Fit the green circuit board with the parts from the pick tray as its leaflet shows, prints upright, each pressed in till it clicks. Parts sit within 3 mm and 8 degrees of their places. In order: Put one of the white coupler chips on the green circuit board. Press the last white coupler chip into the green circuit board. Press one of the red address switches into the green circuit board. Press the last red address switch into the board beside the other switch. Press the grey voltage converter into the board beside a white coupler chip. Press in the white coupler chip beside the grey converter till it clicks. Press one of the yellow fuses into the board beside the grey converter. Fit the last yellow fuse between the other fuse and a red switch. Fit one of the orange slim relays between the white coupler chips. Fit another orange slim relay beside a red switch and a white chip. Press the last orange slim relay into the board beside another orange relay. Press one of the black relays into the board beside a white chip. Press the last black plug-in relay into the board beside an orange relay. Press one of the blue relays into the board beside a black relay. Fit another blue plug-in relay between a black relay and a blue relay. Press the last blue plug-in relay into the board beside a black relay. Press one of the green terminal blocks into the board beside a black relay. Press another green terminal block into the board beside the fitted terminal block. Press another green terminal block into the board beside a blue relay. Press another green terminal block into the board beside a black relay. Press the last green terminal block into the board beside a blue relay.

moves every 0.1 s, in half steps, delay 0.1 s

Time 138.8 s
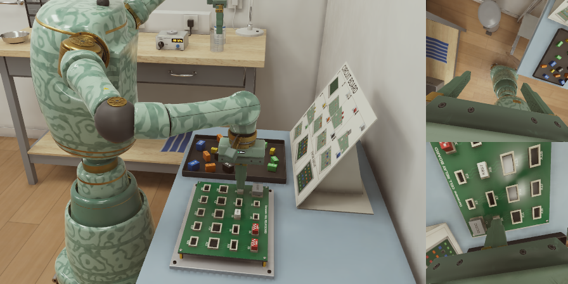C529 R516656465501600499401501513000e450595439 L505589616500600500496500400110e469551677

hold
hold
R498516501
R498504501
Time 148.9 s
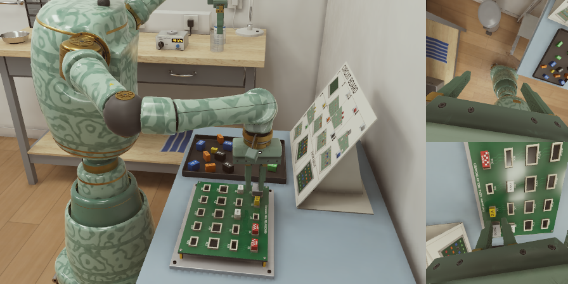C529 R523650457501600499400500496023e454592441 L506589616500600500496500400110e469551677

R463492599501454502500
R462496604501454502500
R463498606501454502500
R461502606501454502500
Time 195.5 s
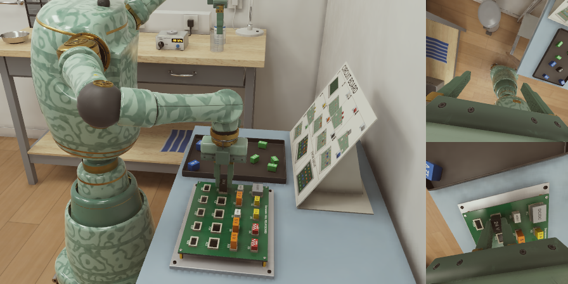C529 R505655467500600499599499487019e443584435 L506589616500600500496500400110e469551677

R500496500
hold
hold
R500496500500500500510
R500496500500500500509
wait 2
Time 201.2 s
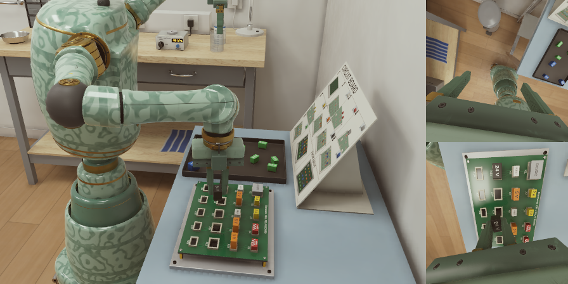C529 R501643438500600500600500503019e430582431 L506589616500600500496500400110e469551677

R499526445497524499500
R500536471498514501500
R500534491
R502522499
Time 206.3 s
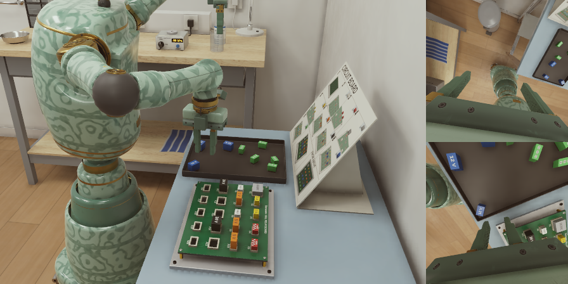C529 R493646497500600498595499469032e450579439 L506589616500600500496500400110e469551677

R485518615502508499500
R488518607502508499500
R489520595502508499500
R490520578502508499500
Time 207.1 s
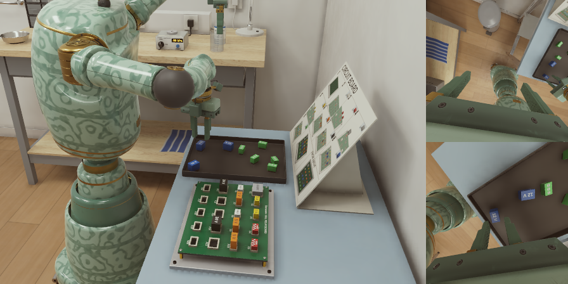C529 R490654531501600499591499459032e477585462 L506589616500600500496500400110e469551677

hold
hold
R497500499
hold
R498504501
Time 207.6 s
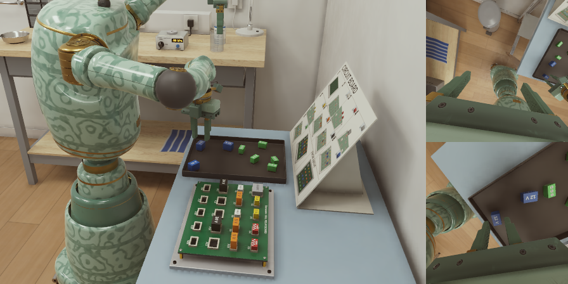C529 R489656532500600499591499458032e478587463 L506589616500600500496500400110e469551677

R498512501
R497520499
R499522498
R500518500
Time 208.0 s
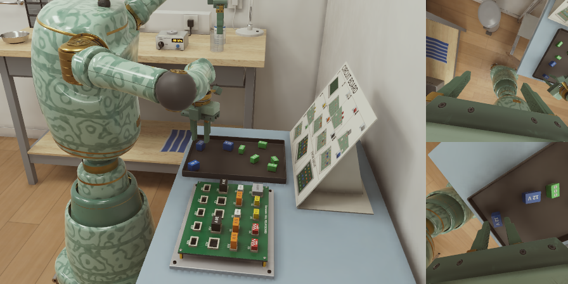C529 R489658532500600499591499458032e478588464 L506589616500600500496500400110e469551677

R498512501
R498506501
hold
R500500500500500500468
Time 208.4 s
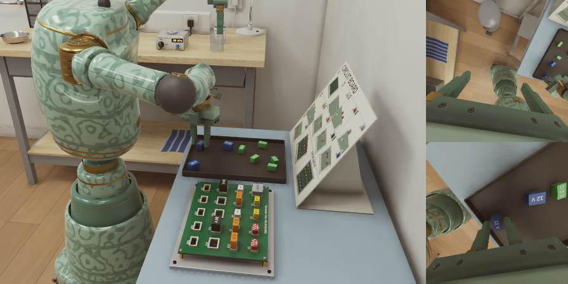C529 R489661532500600499591499458032e478590464 L506589616500600500496500400110e469551677

hold
hold
hold
R500486500
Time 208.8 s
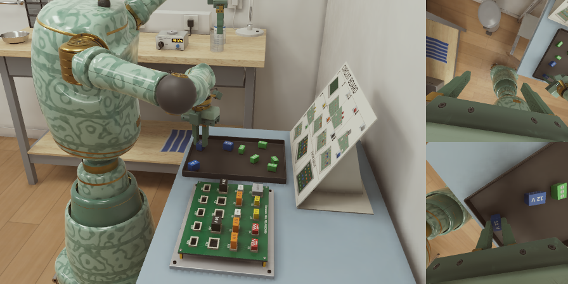C529 R489661532500600499591499458019e478590464 L506589616500600500496500400110e469551677

R497466499
R500452487501496502500
R505446463501492502500
R513448432500490500500
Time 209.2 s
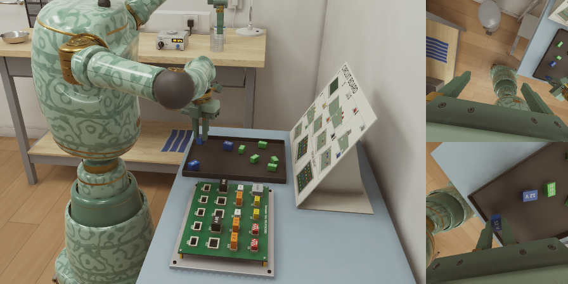C529 R490654530500600499592500460019e477586462 L506589616500600500496500400110e469551677

R517456408500490500500
R521466393500490500500
R521472389500490500500
R520476387498488501500
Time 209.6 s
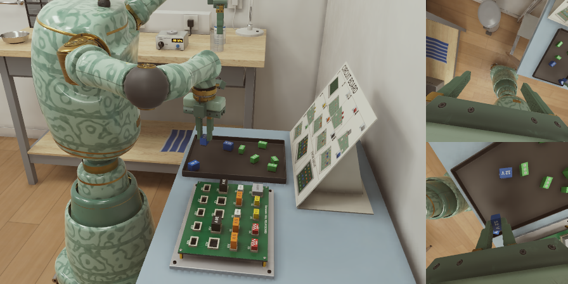C529 R493645510501600500594500467019e464580448 L506589616500600500496500400110e469551677

R522480386498488501500
R522486386498490501500
R523490383498490501500
R523494383498490501500
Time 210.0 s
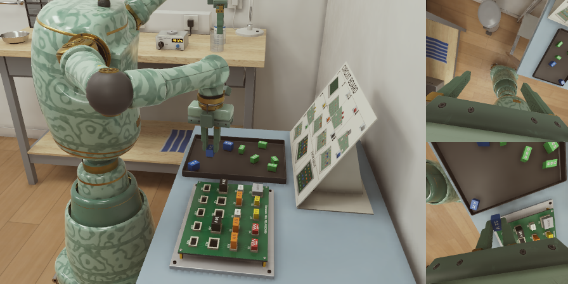C529 R498641486500600500597500475019e448578437 L506589616500600500496500400110e469551677

R523498383500488500500
R522504391499488498500e468500488
R519512403497490499500
R513524428497492499500
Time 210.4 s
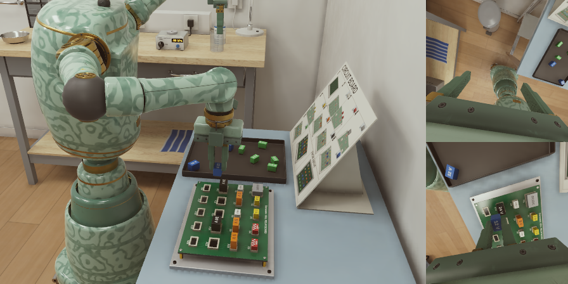C529 R502642462500600501599500483019e437579433 L506589616500600500496500400110e469551677

R507538459498494501500
R504538480
R501528493
R499516498499500498500
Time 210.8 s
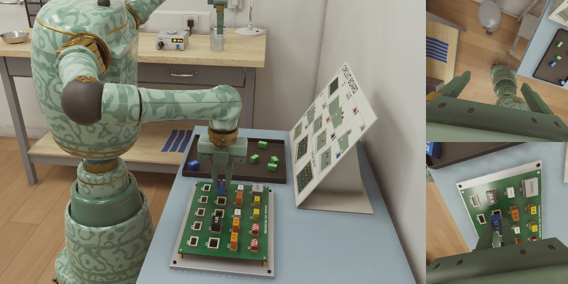C529 R504649454499600500599501487019e437581433 L506589616500600500496500400110e469551677

R500506500
hold
hold
R498500501
R499504503
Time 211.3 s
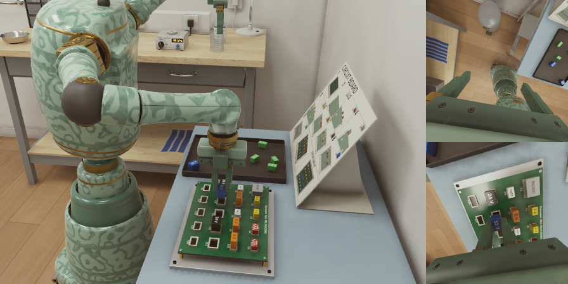C529 R504650454500600500599500487019e437581433 L506589616500600500496500400110e469551677

R500510504
R500514504
R500512500
R498508496
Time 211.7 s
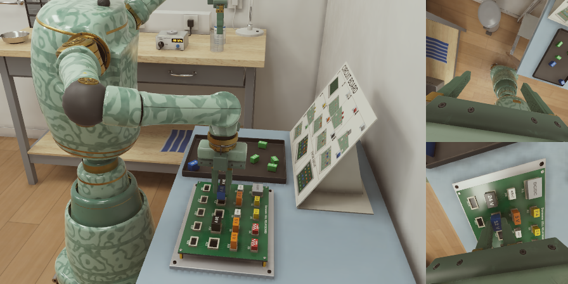C529 R504652455500600499599500487019e437582433 L506589616500600500496500400110e469551677

R498506496
R499504498
R499504503
R497504504
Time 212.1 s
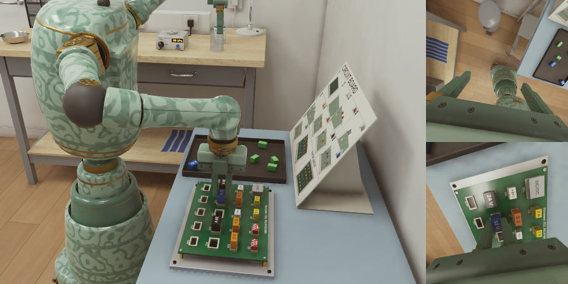C529 R504654454500600499599500487019e437582433 L506589616500600500496500400110e469551677

R499504503
R499510503
R499518503
R499524503
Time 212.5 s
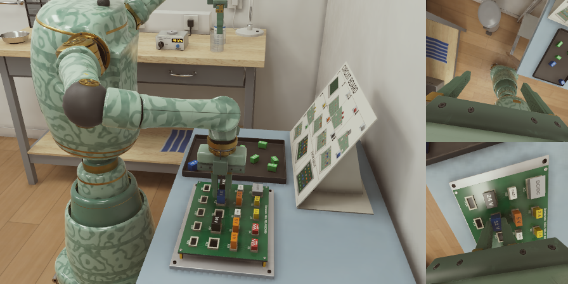C529 R504654454500600499599500487019e437583433 L506589616500600500496500400110e469551677

hold
R498520501
R499512503
R499506503
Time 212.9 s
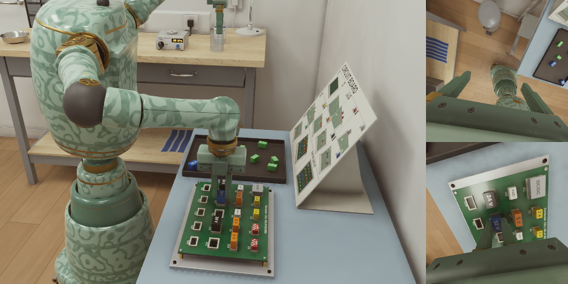C529 R504655454501600498599499487019e437583433 L505589616500600500496500400110e469551677

R499500503
R499498503
R499496503
R499494503
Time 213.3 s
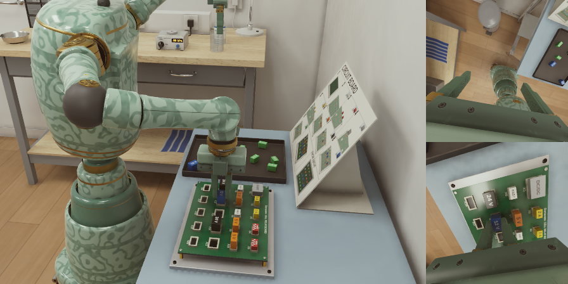C529 R504655454501600499599499487019e437583433 L506589616500600500496500400110e469551677

hold
hold
R499494503501500502510
R499494503501500502509
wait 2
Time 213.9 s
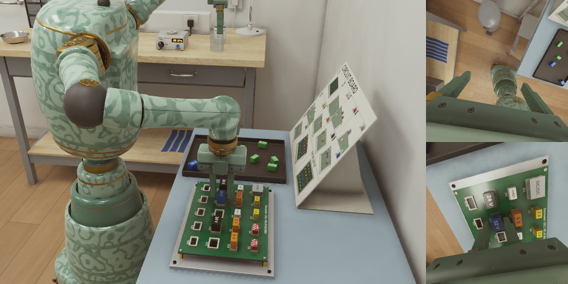C529 R504654454500600499599500487028e437583433 L506589616500600500496500400110e469551677

R500494500
R498484501502500499500
R500474513502514499500
R501474535500538500500
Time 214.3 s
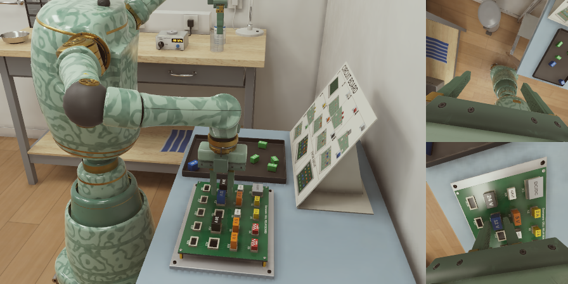C529 R504652454500600499599500487028e437582433 L506589616500600500496500400110e469551677

R504478560500556500504
R508484583500564500500
R507490596500566500500e550490521
R507496605500566500500
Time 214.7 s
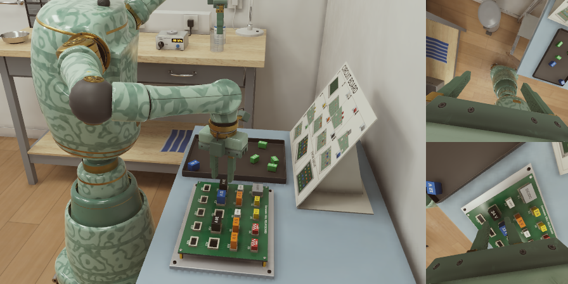C529 R505648466500600499588499452032e441581434 L506589616500600500496500400110e469551677

R507498609500566500500
R508502611501566502500
R509504608502566499500
R507506609502566499500
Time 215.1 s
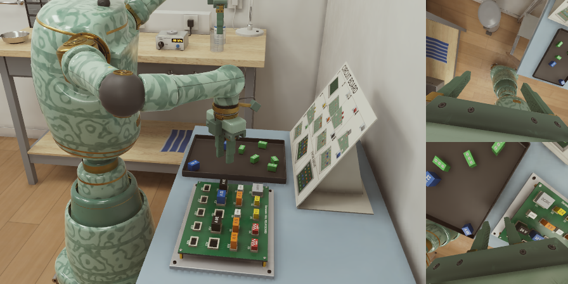C529 R507647489500600499555499417032e455581441 L506589616500600500496500400110e469551677

R507510609500566500500
R509512608500566500500
R508516602501568497500
R506516588501566497500
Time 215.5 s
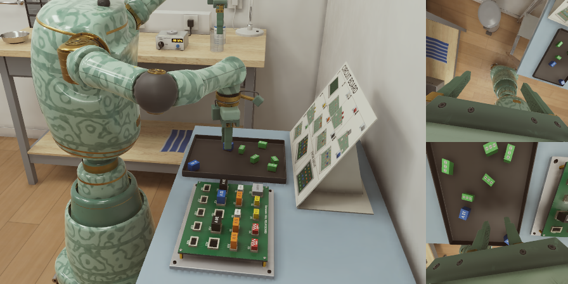C529 R509649512499600499509499400032e470584454 L506589616500600500496500400110e469551677

R504516571500562500500
R505518557500556500500
R503518540501542497500
R501516522501524497500
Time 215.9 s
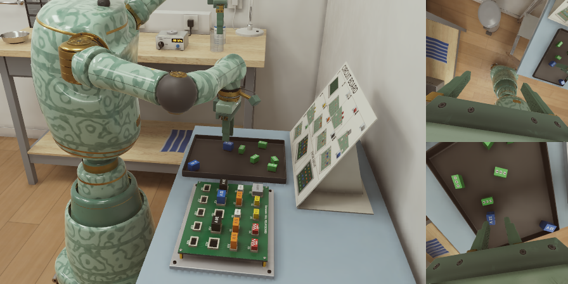C529 R511653529499600499464499407032e479590465 L506589616500600500496500400110e469551677

R500512509500512500500
hold
hold
hold
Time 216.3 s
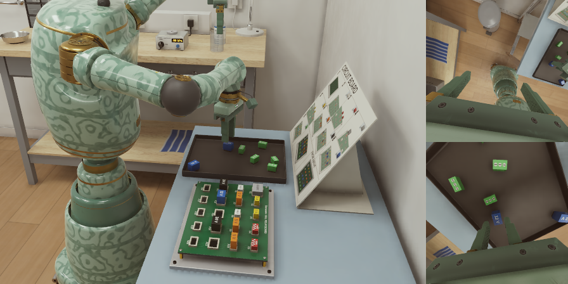C529 R511656532500600499453499412032e480593468 L506589616500600500496500400110e469551677

R499508498
R499520498502500499500
R499526498
R499524498
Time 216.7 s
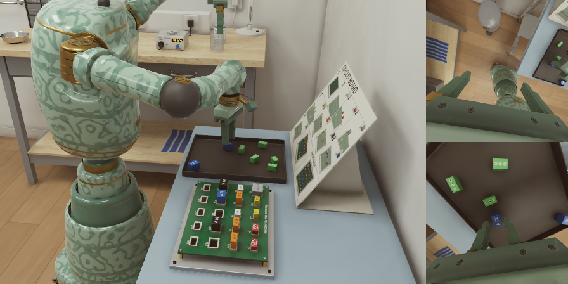C529 R511659531500600500453500412032e480594468 L506589616500600500496500400110e469551677

R500516500
R498510501
hold
R499502498500500500468
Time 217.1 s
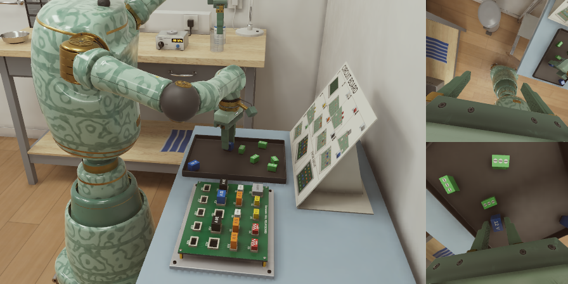C529 R511662531500600500453500412032e480596468 L506589616500600500496500400110e469551677

hold
hold
hold
R498494501
R498474501
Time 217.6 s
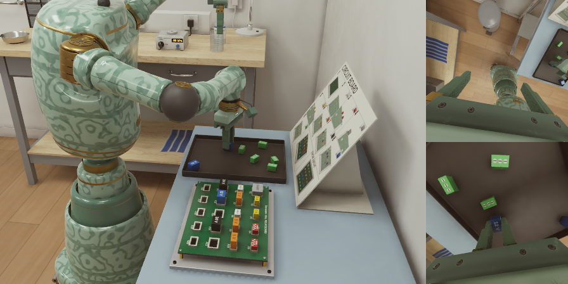C529 R511662531500600500453500412019e480597468 L506589616500600500496500400110e469551677

R499452498500496500500
R498436481500480500500
R494432459500460500500
R490442427500446500500
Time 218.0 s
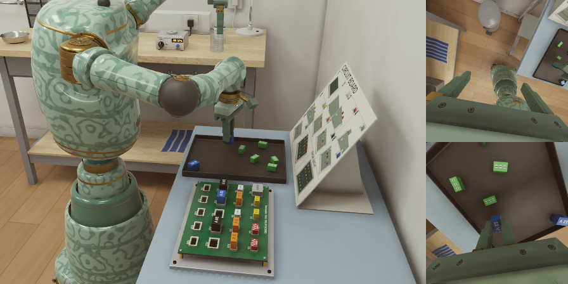C529 R511654530501600500459500409019e479591466 L506589616500600500496500400110e469551677

R491456400498438501500
R489468386499436503500
R488476384501436502500
R489482382500436500500
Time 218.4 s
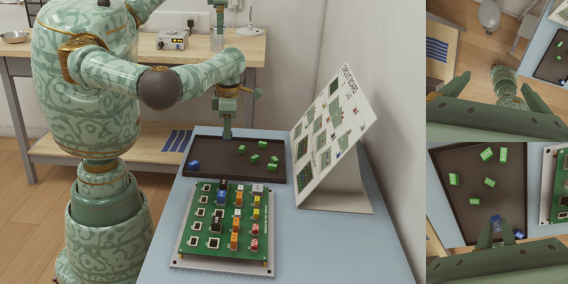C529 R509644511500600500501500400019e468582452 L506589616500600500496500400110e469551677

R489486382498436501500
R489490382498436501500
R488492380498436501500
R488496380500436500500
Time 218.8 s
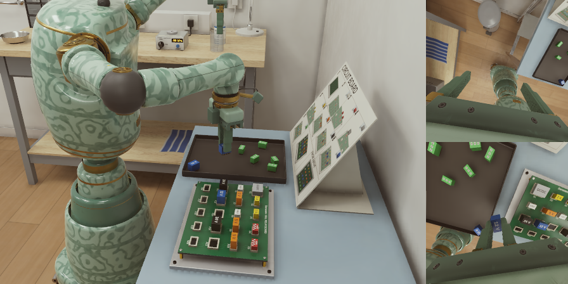C529 R506640486500600500547500412019e452579439 L506589616500600500496500400110e469551677

R489500382500436500500
R489506382498436501500
R490510383498436501500
R489516397498436501500
